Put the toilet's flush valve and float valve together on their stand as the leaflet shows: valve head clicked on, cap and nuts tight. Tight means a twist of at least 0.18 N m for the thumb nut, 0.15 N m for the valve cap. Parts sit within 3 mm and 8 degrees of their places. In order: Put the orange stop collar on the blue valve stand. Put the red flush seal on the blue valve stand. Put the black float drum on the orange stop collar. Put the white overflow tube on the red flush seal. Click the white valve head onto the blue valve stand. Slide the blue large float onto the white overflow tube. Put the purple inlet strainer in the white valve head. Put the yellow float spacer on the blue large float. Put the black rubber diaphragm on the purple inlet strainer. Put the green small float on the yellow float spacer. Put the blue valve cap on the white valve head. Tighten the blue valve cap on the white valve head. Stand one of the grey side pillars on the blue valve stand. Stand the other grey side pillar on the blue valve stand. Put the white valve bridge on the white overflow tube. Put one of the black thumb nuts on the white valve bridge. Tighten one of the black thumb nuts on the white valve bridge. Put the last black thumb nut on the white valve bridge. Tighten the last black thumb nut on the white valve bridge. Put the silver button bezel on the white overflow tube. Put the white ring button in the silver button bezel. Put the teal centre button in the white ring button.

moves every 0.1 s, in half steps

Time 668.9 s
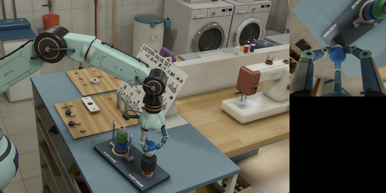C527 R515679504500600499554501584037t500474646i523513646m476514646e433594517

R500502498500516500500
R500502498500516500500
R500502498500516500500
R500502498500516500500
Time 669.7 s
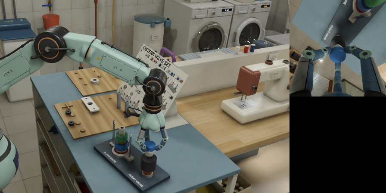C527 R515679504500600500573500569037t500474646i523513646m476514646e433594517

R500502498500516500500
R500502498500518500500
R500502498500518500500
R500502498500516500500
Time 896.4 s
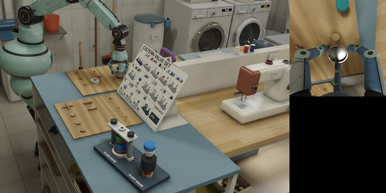C527 R474709717500600500594500466058t500462646i532518646m469518647e407606753

Rt500504500i496498500m505497500
Rt500504500i496498500m505497500
Rt500504500i496498500m505497500
Rt500500501i499500500m501499499
Rt500505499i494496498m507496497
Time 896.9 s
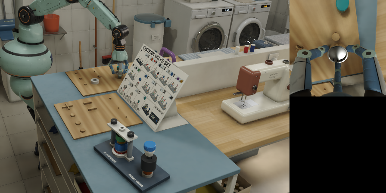C527 R474709717500600500594500466052t500465647i530517647m472516647e407606753

Rt500510497i487493496m514492495
Rt500514495i483490493m518490493
Ri484491494
Rm516490494
R498494500
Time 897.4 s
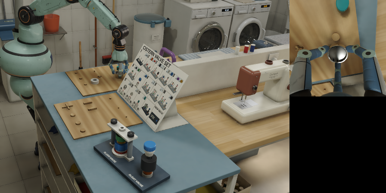C527 R474709717499600500594500466048t500467646i528516646m473516646e407606753

R498488502
R498478502
R500470500
R500460502
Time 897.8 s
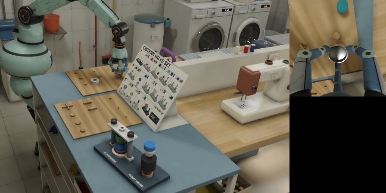C527 R474706717500600500594500466048t500467646i528516646m473516646e406604754

R500452508
R501450525
R502446543
R503450558
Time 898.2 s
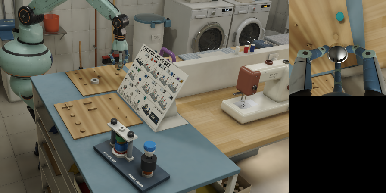C527 R474694722500600499594500466048t500467646i528516646m473516646e403598758

R502448570
R501448576
R503446576
R504448574
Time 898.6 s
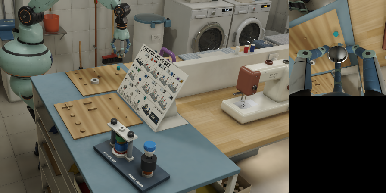C527 R475682738500600499594500466048t500467646i528516646m473516646e399589767

R502456570
R501462566
R500466559
R500466553
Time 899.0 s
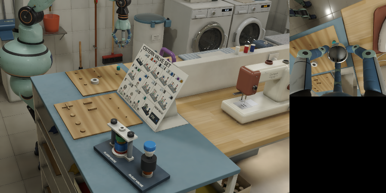C527 R476674752500600499594500466048t500467646i528516646m473516646e396584774

R499468545
R498472538
R500478531
R501482525
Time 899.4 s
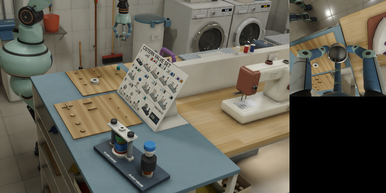C527 R476668761500600499594500466048t500467646i528516646m473516646e394582778

R500488518502500500500
R502492513
hold
R502498502
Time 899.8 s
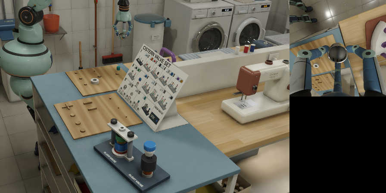C527 R476666764500600500594500466048t500467646i528516646m473516646e393581779

hold
hold
hold
B497500500
B490499500
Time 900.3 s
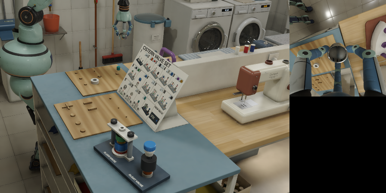C527 R476666764499600500594501466048t500467646i528516646m473516646e393581779

Ri485490494m515489494 B479498500
B468497499
B458497499
B449496499
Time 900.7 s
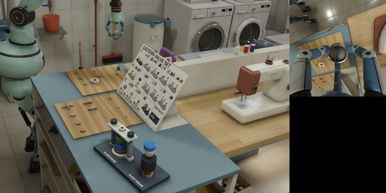C527 R462666756499600500594501466048t500466646i528516646m473515646e382581773

R496498499 B443495499
B438495499
B435495499
B434494498
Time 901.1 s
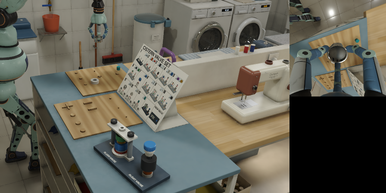C527 R438666742499600500594501466048t500466646i528516646m473515646e358581760

B435494498
B438495499
B442495499
B449496499
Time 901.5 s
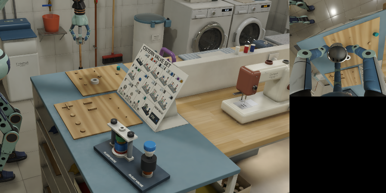C527 R414665729500600500594500465048t500466646i528516646m473515646e334581747

B456497499
B466497500
B477498500
B488499500
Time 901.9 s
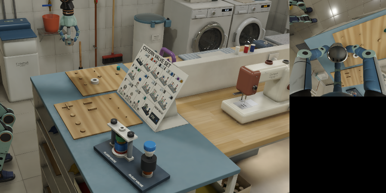C527 R402665722500600500594500465048t500466646i528516646m473515646e320581739

B495498500
B496492500
B491484500
B485477500
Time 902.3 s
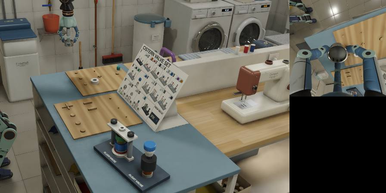C527 R402666718499600500594501465048t500466646i528516646m473515646e319581735

B480471500
B479469500
B481471500
B483475501
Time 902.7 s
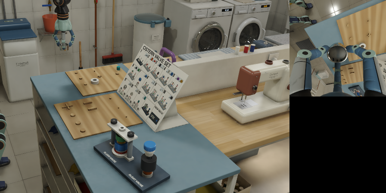C527 R399666704500600500594500465048t500466646i528516646m473515646e316581720

B487480501
B492488500
hold
B500499500
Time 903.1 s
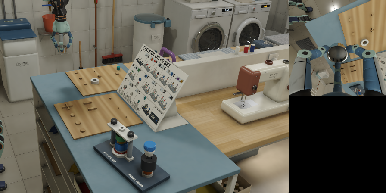C527 R397666697500600500594501465048t500466646i528516646m473515646e315581713

B501498500
B501495500
B501492500
B500490500
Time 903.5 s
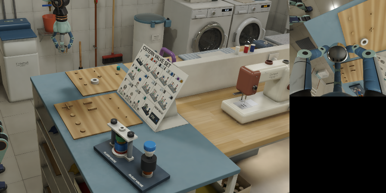C527 R399666695500600500594500465048t500466646i528516646m473515646e316581712

B500489500
B501487500
B501485500
B501483500
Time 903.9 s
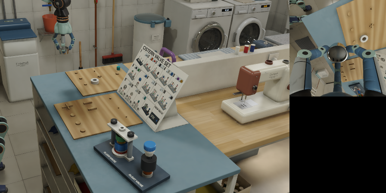C527 R402666690500600500594500465048t500466646i528516646m473515646e319581707

B501481500
B502479500
Ri486489494m515491494 B502478500
B502476500
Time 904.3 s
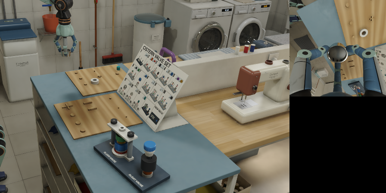C527 R406666681500600500594500465048t500466646i528516646m473515646e323581699

B502475500
B502474500
B502472500
B502470500
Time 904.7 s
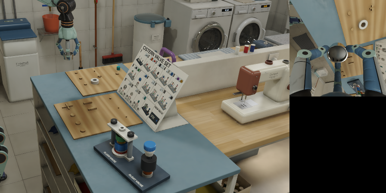C527 R411666671500600500594500465048t500466646i529515646m473515646e328581689

B502468500
B503468500
Rt500514496i485491495m514490495 B503467500
B503466500
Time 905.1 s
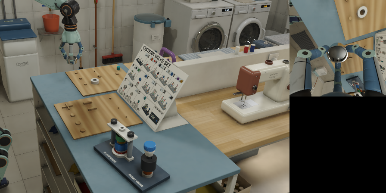C527 R417666660500600500594500465048t500466646i528515646m473515646e335581676

B502465500
B502464500
B503462500
B503462500
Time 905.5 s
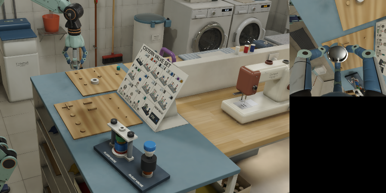C527 R425665644500600500594500465048t500466646i528516646m473515646e342581662

B503461500
B503461500
B503460500
B503460500
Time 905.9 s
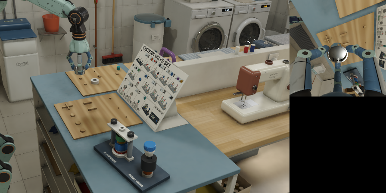C527 R433666628500600500594500465048t500466646i528516646m473515646e350581647

B503459500
B503459500
B503459500
B503460500
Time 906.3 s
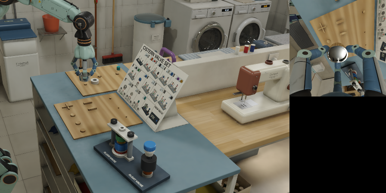C527 R442666612500600500594500465048t500466646i528516646m473515646e358581631

B504460500
B503460500
B503460500
B503461500
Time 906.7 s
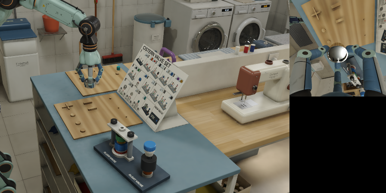C527 R449666599500600500594500465048t500466646i528516646m473515646e367581615

B503461500
B503462500
B503463500
B503464500
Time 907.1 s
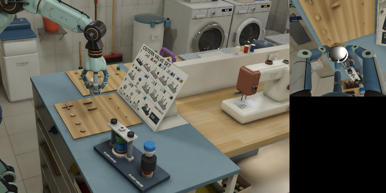C527 R458666582500600500594500465048t500466646i528516646m473515646e374581600

B503464500
B502465500
B502466500
B503468500
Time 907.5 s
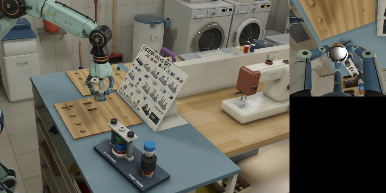C527 R464666570500600500594501465048t500466646i528516646m473515646e382581586

B503469500
B502469500
B502471500
B502473500
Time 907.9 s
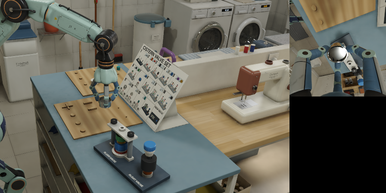C527 R470666558500600500594501465048t500466646i528516646m473515646e388581575

B502474500
B502475500
B502477500
B501479500
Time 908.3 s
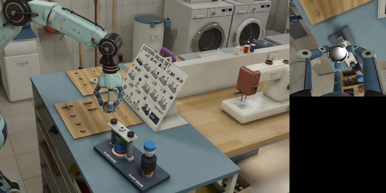C527 R475666549500600500594500465048t500466646i528516646m473515646e393581565

B501481500
B501483499
B501485499
B501487500
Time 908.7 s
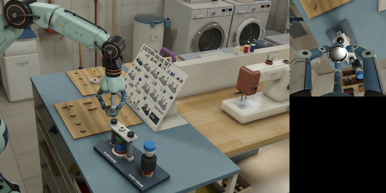C527 R479666541500600500594500465048t500466646i528516646m473515646e396581558

B501488501
B501490500
B501492500
B501495500
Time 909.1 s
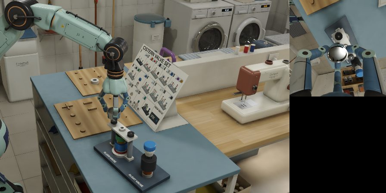C527 R481666537500600500594501465048t500466646i528516646m473515646e398581554

B500496500
hold
hold
hold
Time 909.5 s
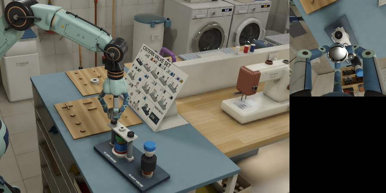C527 R481666537500600500594500465048t500466646i528516646m473515646e399581553

hold
hold
hold
R502502498
R507504497
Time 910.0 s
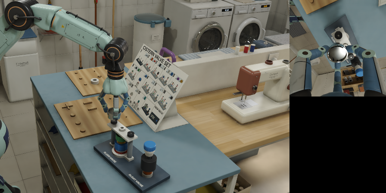C527 R481666537500600500594500465048t500466646i528516646m473515646e399581553

R513506496
R519510496
R523514496500498500500
R525520497
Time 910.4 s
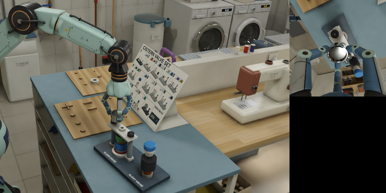C527 R485668536499600500594501466048t500466646i528516646m473515646e403585552

R523520496
R519522498
R511518498
R504516499
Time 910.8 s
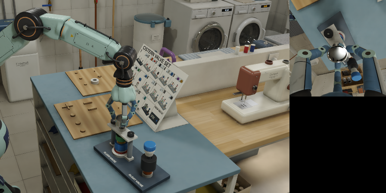C527 R489672535499600500594501466048t500466646i528516646m473515646e407589551

R500510498
R500508500
R500504500
hold
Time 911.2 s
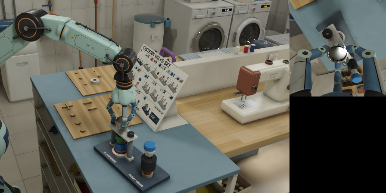C527 R489674535499600500594501466048t500466646i528516646m473515646e407590551

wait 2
R500502500
R500504502
R500504502
R500504500
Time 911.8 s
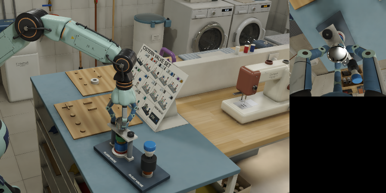C527 R489675535499600500594501466048t500466646i528516646m473515646e407590551

R500504500
R500504500
R500504500
R500504500
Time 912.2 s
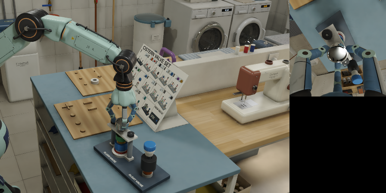C527 R489676535500600500594501466048t500466646i528516646m473515646e407590551

R500504500
R500506500
R500508500
R500508500
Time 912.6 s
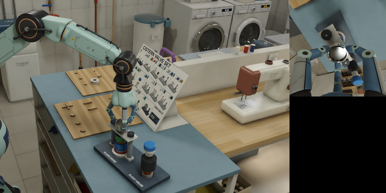C527 R489677535499600500594501466048t500466646i528516646m473515646e408591551

R498506500
R498506500
R498506500
R500508498
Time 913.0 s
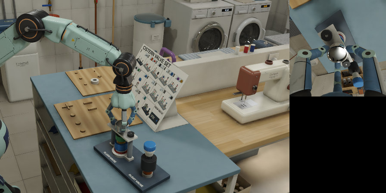C527 R489679535499600500594501466048t500466646i528516646m473515646e408591551

hold
R500500500
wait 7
R502500502t500510497i489493496m511492496
Rt500504499i496497499m504497499
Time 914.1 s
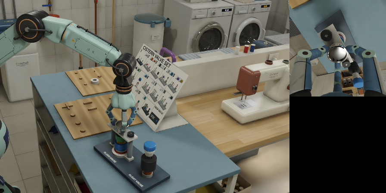C527 R489679535499600500594501466048t500466646i528516646m473515647e408591551

Rt500499500i501500500m499501500
Rt500497500i503502500m497502500
Rt500496500i503502500m497502500
hold
